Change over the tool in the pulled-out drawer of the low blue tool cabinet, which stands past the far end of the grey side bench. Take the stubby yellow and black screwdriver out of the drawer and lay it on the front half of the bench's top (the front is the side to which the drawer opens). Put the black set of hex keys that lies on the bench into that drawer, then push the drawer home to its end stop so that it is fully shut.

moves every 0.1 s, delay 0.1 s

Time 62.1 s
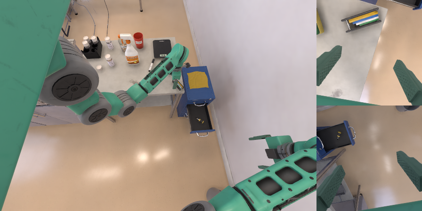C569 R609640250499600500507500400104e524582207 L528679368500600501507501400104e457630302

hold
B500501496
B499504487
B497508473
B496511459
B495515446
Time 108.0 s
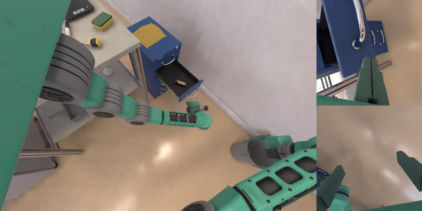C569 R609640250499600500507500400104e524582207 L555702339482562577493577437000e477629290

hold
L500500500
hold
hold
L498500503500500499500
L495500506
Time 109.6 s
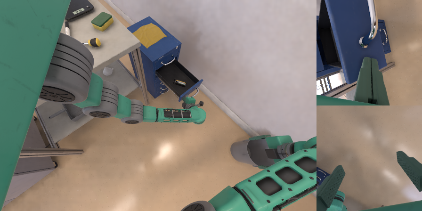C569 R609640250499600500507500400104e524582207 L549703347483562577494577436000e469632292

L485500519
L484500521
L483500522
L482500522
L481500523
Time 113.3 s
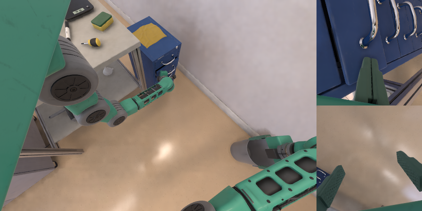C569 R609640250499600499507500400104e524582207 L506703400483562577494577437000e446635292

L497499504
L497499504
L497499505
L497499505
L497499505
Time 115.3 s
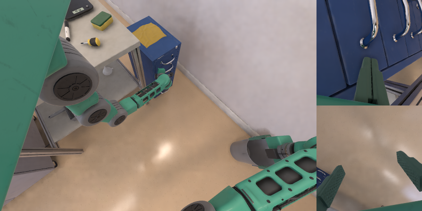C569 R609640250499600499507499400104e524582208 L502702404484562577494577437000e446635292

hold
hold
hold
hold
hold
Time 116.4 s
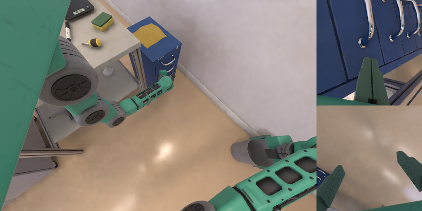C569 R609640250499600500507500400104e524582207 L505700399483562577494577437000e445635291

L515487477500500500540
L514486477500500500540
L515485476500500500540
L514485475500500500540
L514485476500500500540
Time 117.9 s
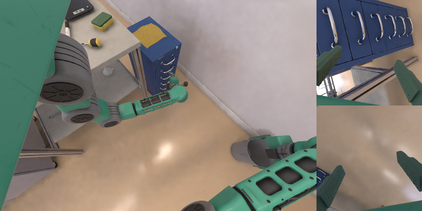C569 R609640250499600500507500400104e524582207 L521683372483562577494577437104e442634289

L500500500
hold
hold
hold
hold
hold
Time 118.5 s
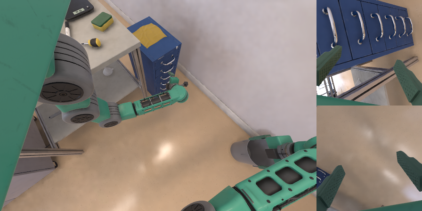C569 R609640250499600500507500400104e524582207 L521683372483562577494577437104e442634289

hold
hold
hold
hold
hold
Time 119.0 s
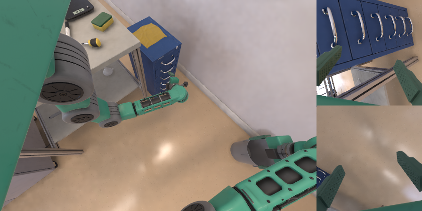C569 R609640250499600500507500400104e524582207 L521683372483562577494577437104e442634289

done
